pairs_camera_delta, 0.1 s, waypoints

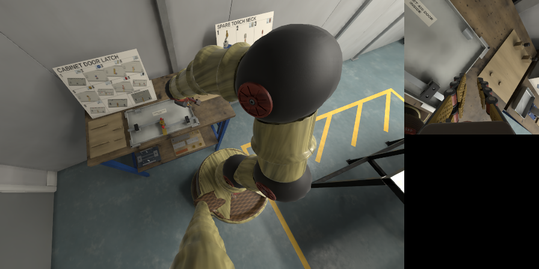R -78 -191 794, 8 -6 99, 35 -93 -9, 24. Base. Camera 755, 0 -40 -92

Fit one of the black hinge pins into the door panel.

position x=-1 y=-36 z=+12 rotation rx=+3.8 ry=+15.5 rz=-18.4 | base forward=+0 left=+0 turn_left=+0.0
